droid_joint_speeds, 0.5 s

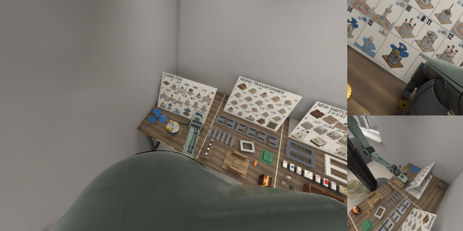R joints 36 13 65 3 -40 4, 565 -312 22, 6 8 -99, 76 -65 0, 16, tips 19 32 149, 21 81 150, 8 53 88, -14 49 79. Torso joints 834. Base. Head -17 57. Camera 97 -21 1001, 52 -16 -84, -30 -95 0

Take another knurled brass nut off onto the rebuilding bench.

[-0.33, -0.15, 0.74, -0.56, -0.72, 0.55, 0.86, 0.000, 0.000, 0.000, 0.000, 0.000, 0.000, 0.001, 0.000, 0.002, 0.000, 0.000, 0.002, 0.000, 0.000, 0.000, 0.000, 0.00, 0.00]
